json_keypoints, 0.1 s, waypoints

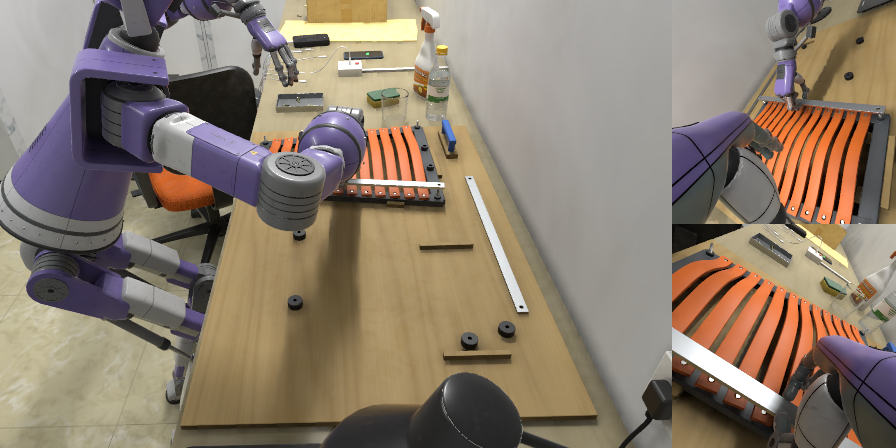R 476 -90 825, -4 -3 -100, 44 90 -5, 7, tips 17 31 107, 18 62 108, 6 45 63, -11 41 59. L 387 214 985, 0 0 -100, -50 87 0, 96, tips 15 12 123, 21 -106 124, 4 -106 125, -13 -107 122. Base. Camera 167 -1054 1479, 23 76 -61, 95 -31 -3
{"right": {"points": [480.5, -85.8, 944.6, 470.1, -101.9, 825.3, 482.0, -77.8, 824.1], "thumb": [17.4, 31.1, 106.8], "index": [18.0, 61.6, 108.4], "middle": [6.2, 44.6, 63.0], "ring": [-10.6, 40.5, 58.7]}, "left": {"points": [387.4, 214.3, 1104.6, 358.6, 264.1, 984.4, 416.2, 163.4, 984.8], "thumb": [15.1, 12.0, 123.1], "index": [21.1, -105.7, 124.2], "middle": [4.0, -106.2, 125.3], "ring": [-12.5, -106.9, 121.6]}, "base": [0.0, 0.0, 0.000]}

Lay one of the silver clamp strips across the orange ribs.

{"right": {"points": [479.5, -86.6, 945.2, 470.7, -99.0, 825.7, 479.6, -81.1, 824.9], "thumb": [17.2, 39.9, 101.9], "index": [19.4, 52.8, 103.7], "middle": [6.2, 44.6, 63.3], "ring": [-10.6, 40.4, 58.7]}, "left": {"points": [386.9, 213.5, 1104.6, 358.2, 263.5, 984.4, 416.0, 162.9, 984.8]}, "base": [-0.3, -0.1, 0.000]}
